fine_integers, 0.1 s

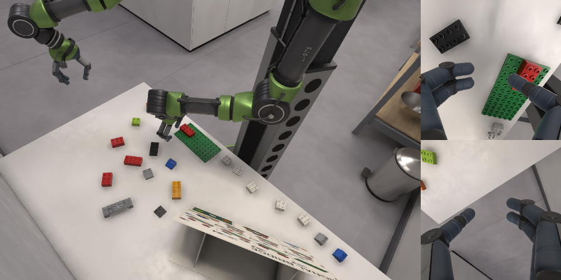R 646 -227 964, -1 0 -100, 100 1 -1, 46, tips 0 -33 146, 12 31 146, -12 31 146. L 341 -2 820, 1 -1 -100, -77 -64 0, 44, tips 0 31 129, 12 -30 130, -12 -30 131. Base. Camera 488 618 1629, -28 -54 -80, -94 33 11
64618,-22701,96352,-22076,-22272,159,4640,0,-3259,14555,1152,3091,14647,-1151,3091,14647,34084,-205,81953,28385,-13385,213,4373,0,3107,12933,1151,-2969,13030,-1151,-2985,13061,0,0,0

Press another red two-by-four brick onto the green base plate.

64648,-22704,96317,-22078,-22273,168,4636,0,-3253,14491,1151,3044,14616,-1152,3044,14616,40954,2352,81832,29580,-10694,90,4438,0,3141,12938,1152,-2980,13029,-1152,-2997,13059,-3,2,1
